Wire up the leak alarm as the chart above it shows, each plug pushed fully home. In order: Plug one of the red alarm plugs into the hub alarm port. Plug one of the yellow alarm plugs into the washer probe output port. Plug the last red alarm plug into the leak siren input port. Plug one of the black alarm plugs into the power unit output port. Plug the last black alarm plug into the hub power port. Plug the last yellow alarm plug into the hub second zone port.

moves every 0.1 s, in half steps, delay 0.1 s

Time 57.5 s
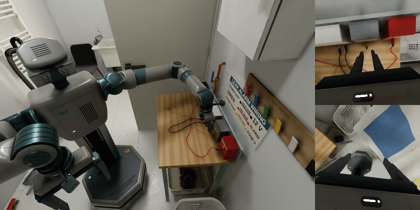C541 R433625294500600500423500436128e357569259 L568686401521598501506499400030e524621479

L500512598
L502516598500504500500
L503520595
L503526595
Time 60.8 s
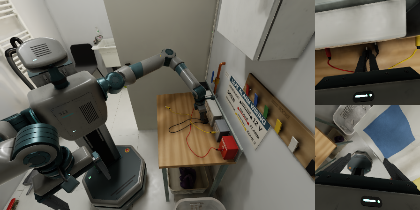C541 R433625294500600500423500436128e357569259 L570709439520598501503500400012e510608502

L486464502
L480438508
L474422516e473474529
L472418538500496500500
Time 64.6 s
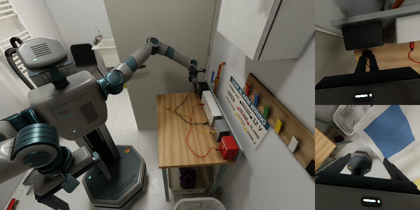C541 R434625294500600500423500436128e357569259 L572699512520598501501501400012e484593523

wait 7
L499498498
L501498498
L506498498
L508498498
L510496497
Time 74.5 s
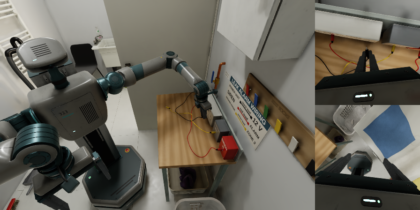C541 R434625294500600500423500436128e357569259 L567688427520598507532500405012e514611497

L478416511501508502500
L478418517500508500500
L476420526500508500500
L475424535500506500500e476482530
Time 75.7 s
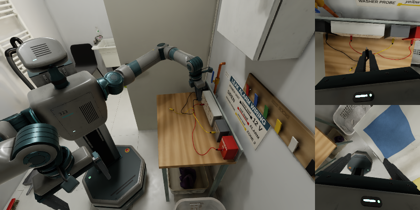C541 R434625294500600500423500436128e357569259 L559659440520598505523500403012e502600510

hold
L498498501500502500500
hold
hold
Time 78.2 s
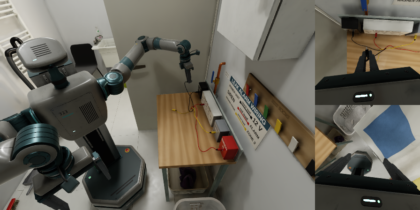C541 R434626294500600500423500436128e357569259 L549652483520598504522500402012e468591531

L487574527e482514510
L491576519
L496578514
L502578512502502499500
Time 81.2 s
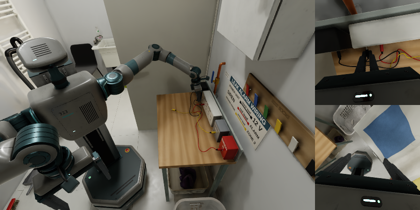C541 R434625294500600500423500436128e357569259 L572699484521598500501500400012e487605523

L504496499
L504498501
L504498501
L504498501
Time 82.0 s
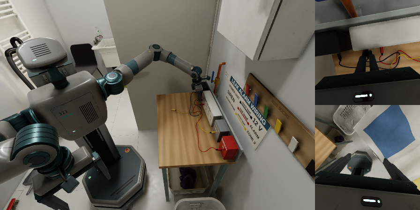C541 R433625294500600500423500436128e357569259 L574699484520598500501500400012e488605522

L509498502
L511498501
L513498502
L515498502
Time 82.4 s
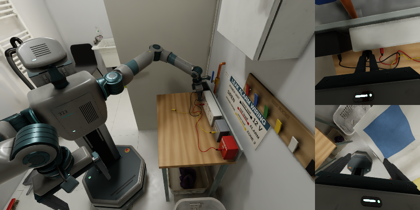C541 R433625294500600500423500436128e357569259 L574699484520598500501500400012e489605521

L517498501
L515498502
L513498500
hold
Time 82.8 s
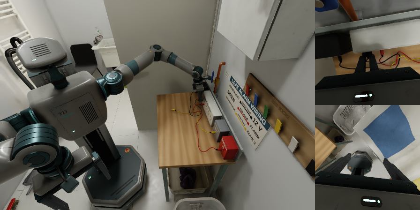C541 R433625294500600500423500436128e357569259 L575699484519598500501500400012e490605521

L513498502
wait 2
L511498501
L507498502
L502498501
L501498502
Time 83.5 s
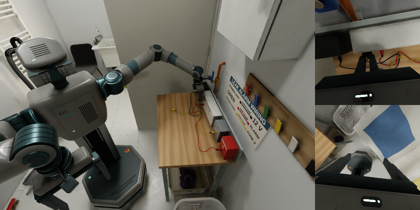C541 R433625294500600500423500436128e357569259 L575699484519598500501500400012e490605520

hold
L500498500
hold
hold
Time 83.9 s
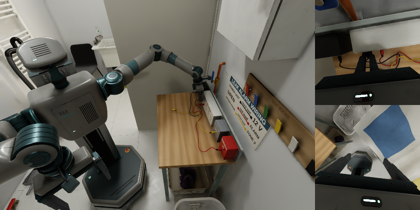C541 R434626294500600500423500436128e357569259 L575699484520598500501500400012e490605521

L501498502499500498516
hold
hold
hold
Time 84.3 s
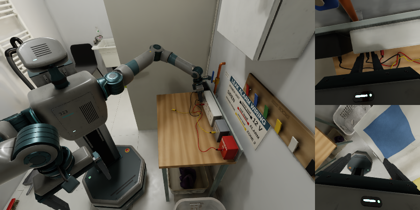C541 R434626294500600500423500436128e357569259 L576699484521598500501500400028e489605521

L496496499
hold
hold
hold
L494482500
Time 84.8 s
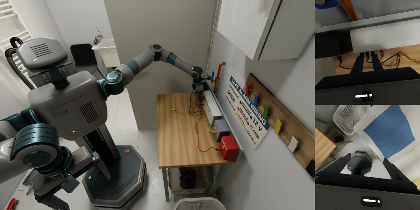C541 R434625294500600500423500436128e357569259 L575699484521598500501500400028e489605521

L485464500500504500500
L472446498502514499500e472498519
L460440498506526500500e468490520
L455448497509536503500e474490516
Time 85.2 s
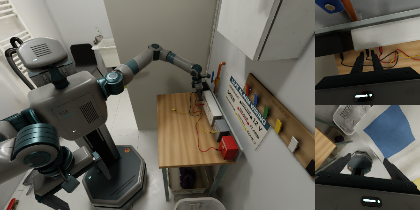C541 R434626294500600500423500436128e357569259 L573694484521598500497501400028e487604523

L455462495512542505500e479490513
L460474493512546507500
L464480492512546507500
L469484493513546509500
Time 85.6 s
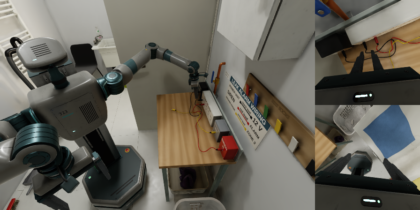C541 R433625294500600500423500436128e357569259 L566688483519598502474507404028e482603526

L469486493513546509500
L471488492513546509500
L471490492513546509500
L471492494513546509500
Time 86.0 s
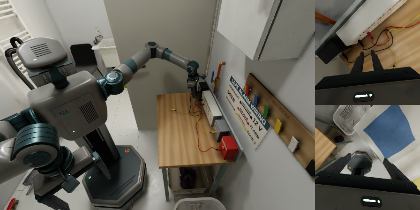C541 R434626294500600500423500436128e357569259 L562686482515599504449512415028e482601526

L471492494511548509500
L471492494509548510500e500498500
L471494494509546510500e502504499
L471496492507546510500e502504499
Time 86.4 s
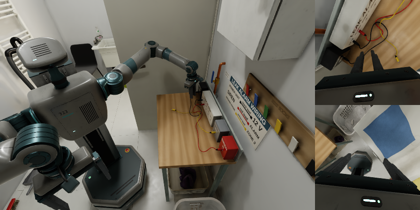C541 R434626294500600500423500436128e357569259 L557685481512599507428513432028e482600525

L471496492507546508500
L470496490505548509500
L468498491505548509500
L468500491505548511500
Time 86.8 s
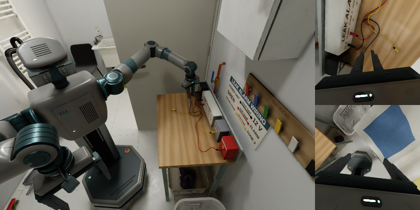C541 R434625294500600500423500436128e357569259 L553685480509599508412511455028e481600526

L469500493505546511500
L471500492505546509500
L468500491503546510500
L468500491503548510500
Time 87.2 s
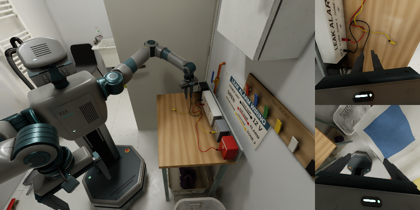C541 R434626294500600500423500436128e357569259 L548685478505599509402507480028e481598526

L468502491503548511500e502502499
L469502493503548510500e500502500
L471504492501548510500e500502500
L471502492501546510500e500498500
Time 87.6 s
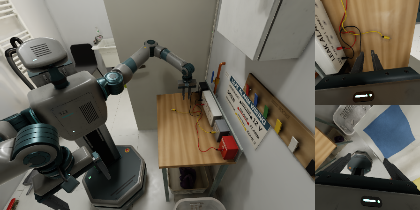C541 R434626294500600500423500436128e357569259 L543686477502600510400501507028e481598526

L470504490501546510500e502500499
L471502492501546510500e502502499
L472504492499548511500
L472504492499548511500
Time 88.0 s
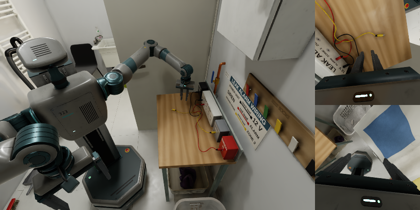C541 R434625294500600500423500436128e357569259 L539687475499599510406496533028e480598526

L471504492499548511500
L471504494499546511500
L473504493497546511500
L473506493497546511500
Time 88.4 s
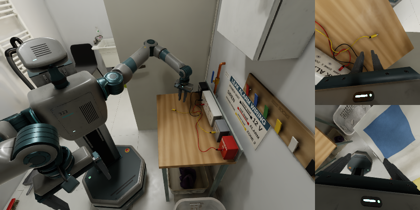C541 R434626294500600500423500436128e357569259 L534688474495599510419490558028e480597526

L475506493497548511500e504504499
L475506493497548509500e502506499
L477506492495548510500
L475508495495546510500
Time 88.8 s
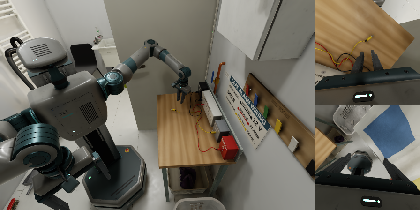C541 R434626294500600500423500436128e357569259 L531689473492599510438487577028e481597526

L475510495495546510500
L475512495495546510500
L477512494495548510500
L477514494493548511500
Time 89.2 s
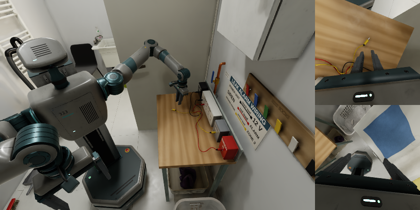C541 R434625294500600500423500436128e357569259 L527691472489599510461487591028e481597526

L479516494493548511500e504508501
L480516496492546509500
L480516496492546509500
L480518496492546509500
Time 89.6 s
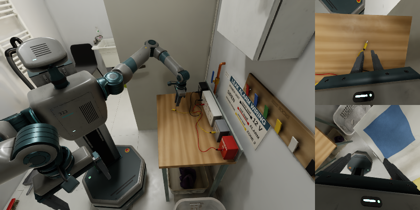C541 R434625294500600500423500436128e357569259 L524694471486599509488489599028e481598526

L480520496492546509500
L480520496490546509500
L480520498490546509500
L482518497492542509500
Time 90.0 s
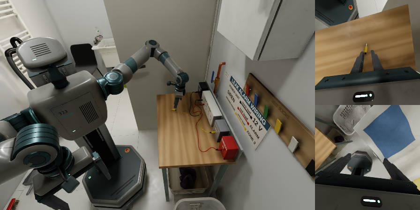C541 R434626294500600500423500436128e357569259 L521698470483598508518495598028e483598525

L487516498493534506500e506510498
L491512497495524504500
L493506498495518504500
hold
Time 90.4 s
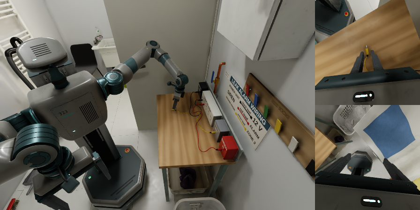C541 R434626294500600500423500436128e357569259 L519700470481598508534499594028e483599525

L496500499498506501500
hold
hold
hold
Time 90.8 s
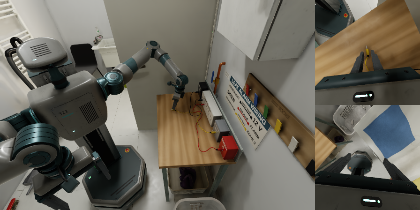C541 R434625294500600500423500436128e357569259 L519701470481598508537500593028e483599525

L498508501
L496518501
L496528501
L498530501
L498528501
